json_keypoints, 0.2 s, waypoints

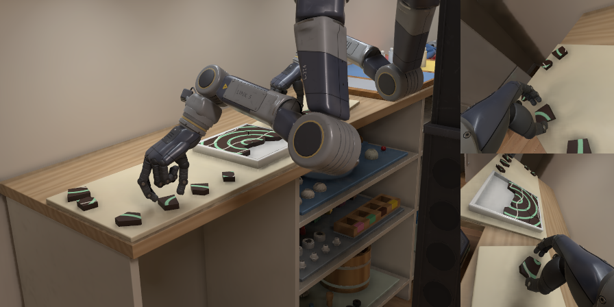R 484 -216 45, 1 2 -100, 42 91 2, 55, tips 15 12 124, 24 82 126, 7 82 126, -10 40 66, -21 39 60. L 333 383 45, 0 1 -100, -39 -92 -1, 42, tips 15 -18 124, 24 -75 125, 7 -75 125, -10 -40 66, -22 -39 59. Base. Camera -543 1140 532, 64 -69 -34, -74 -67 -4
{"right": {"points": [482.2, -217.7, 164.5, 467.8, -249.9, 43.8, 499.4, -181.7, 45.2], "thumb": [15.1, 11.7, 124.3], "index": [23.6, 81.9, 125.8], "middle": [6.5, 81.8, 125.6], "ring": [-10.0, 40.3, 65.7], "little": [-21.2, 38.6, 59.9]}, "left": {"points": [333.1, 381.5, 165.1, 321.4, 354.6, 44.7, 345.6, 411.6, 45.6], "thumb": [14.8, -18.2, 124.5], "index": [23.6, -75.1, 125.4], "middle": [6.6, -75.3, 125.3], "ring": [-10.3, -39.9, 66.0], "little": [-21.6, -38.7, 59.2]}, "base": [0.0, 0.0, 0.000]}

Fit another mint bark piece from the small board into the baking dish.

{"right": {"points": [481.4, -218.0, 152.3, 466.9, -250.2, 31.6, 498.5, -182.0, 33.1], "thumb": [15.2, 11.9, 124.3], "index": [23.6, 81.7, 125.8], "middle": [6.5, 82.2, 125.5], "ring": [-9.8, 40.3, 66.2], "little": [-21.0, 38.6, 60.0]}, "left": {"points": [333.2, 382.6, 164.4, 321.4, 355.8, 44.0, 345.6, 412.6, 44.8], "thumb": [14.9, -18.1, 124.5], "index": [23.6, -74.6, 125.4], "middle": [6.5, -74.8, 125.1], "ring": [-10.2, -40.0, 66.3], "little": [-21.3, -38.9, 58.3]}, "base": [0.5, -0.2, 0.000]}
